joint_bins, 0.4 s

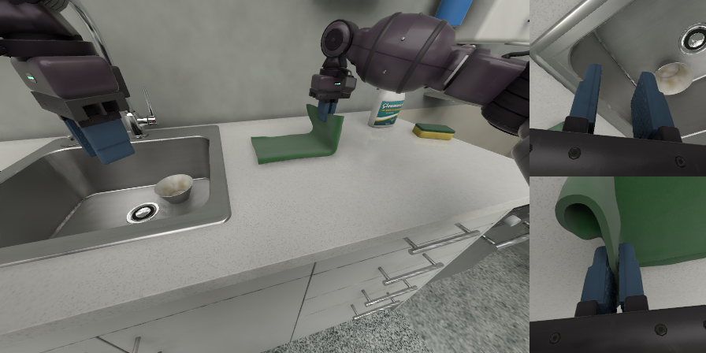R joints 123 77 -65 82 96 -102 37, 812 -322 1002, 0 1 -100, 3 100 1, 7. L joints 151 75 -86 119 115 -91 31, 623 132 1048, 0 0 -100, 70 71 0, 30. Torso joints 62. Camera 354 -22 1157, 79 -21 -58, -25 -97 0

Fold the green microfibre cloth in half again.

140 107 125 130 130 124 154 14 127 128 128 128 128 128 128 82 128
